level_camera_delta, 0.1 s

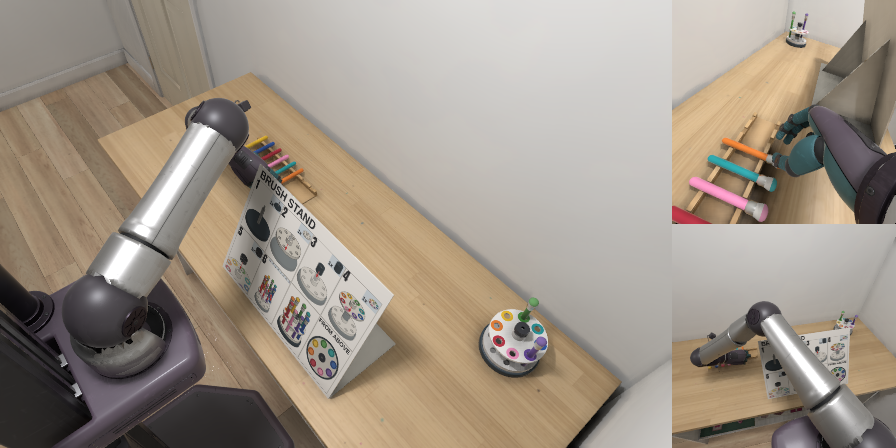R -171 931 883, 34 90 26, 65 -2 -76, 21, tips 15 29 124, 24 65 125, 6 65 125, -10 40 66, -21 39 59. Base. Camera 1836, 0 79 62, 100 0 0

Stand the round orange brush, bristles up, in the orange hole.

R490510509510503500500t500500500i500499500r500500500l500500500 B500500500
